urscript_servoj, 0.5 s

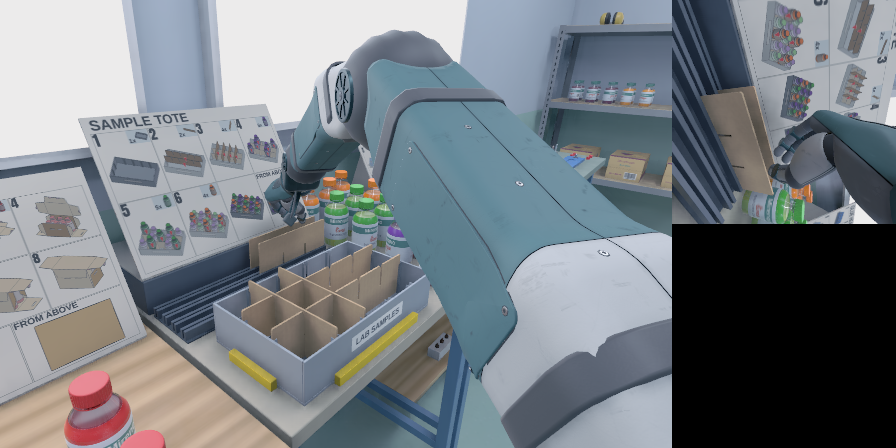R joints 82 59 59 8 -50, 163 -805 91, -39 -48 -78, 72 -69 7, 12, tips 15 33 124, 22 60 125, 4 61 125. Torso joints 610. Base. Camera 207 35 412, -14 -92 -37, -99 15 3
servoj([1.4241, 1.0279, 1.0236, 0.1421, -0.8669])
rq_move(223)
set_thumb([0.015, 0.033, 0.124])
set_index([0.022, 0.060, 0.125])
set_middle([0.004, 0.061, 0.125])
set_torso([0.610])
set_base([0.000, 0.000, 0.0000])

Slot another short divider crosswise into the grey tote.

servoj([1.4213, 1.0382, 1.0191, 0.1354, -0.8653])
set_base([0.000, 0.000, 0.0006])
